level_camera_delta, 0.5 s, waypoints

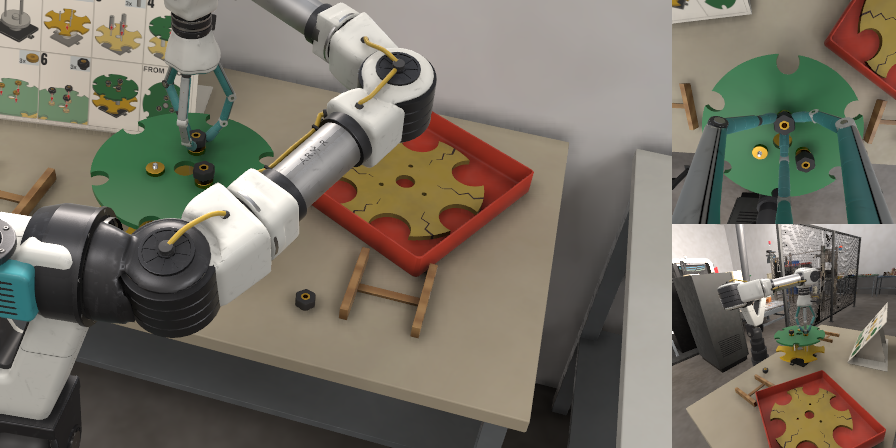R -167 942 1194, -1 100 0, 75 1 -66, 25, tips 0 -18 198, 17 10 199, -16 10 199. Base. Camera 1140, 5 68 73, 100 -7 0

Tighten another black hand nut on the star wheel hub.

R501499499500551500505t500529488i459478479m538477480 B500500500
